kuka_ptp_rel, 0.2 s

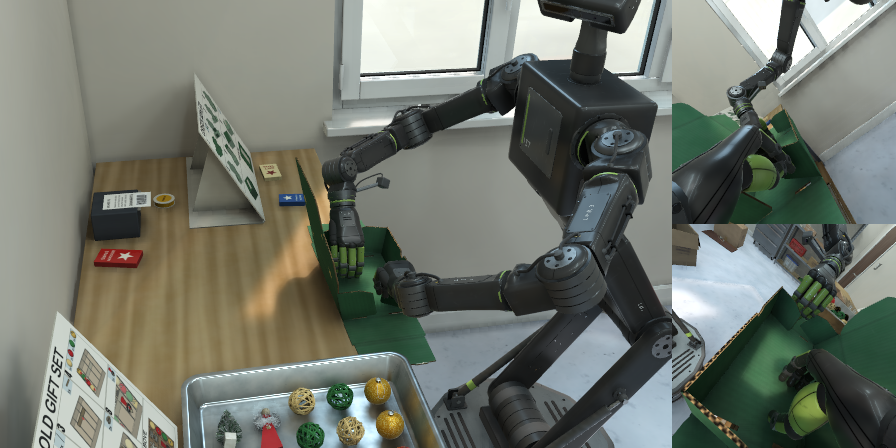R joints 50 31 -62 82 85 -65 -53, 473 -73 817, 0 0 -100, 0 100 0, 42, tips 15 18 124, 21 75 125, 4 75 125, -13 76 122, -28 78 110. L joints 69 51 -102 93 -26 40 79, 409 100 850, -1 -44 -90, 2 90 -44, 0, tips 14 -59 118, 22 -48 124, 5 -49 124, -12 -51 121, -27 -53 109. Torso joints 440. Base. Camera 805 1357 1791, -17 -85 -51, -98 19 2

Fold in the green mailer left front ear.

R: GRIP(42.8)
L: PTP_REL {A1 1.05, A2 -1.05, A3 -0.65, A4 -0.25, A5 -1.09, A6 0.56, A7 0.86}
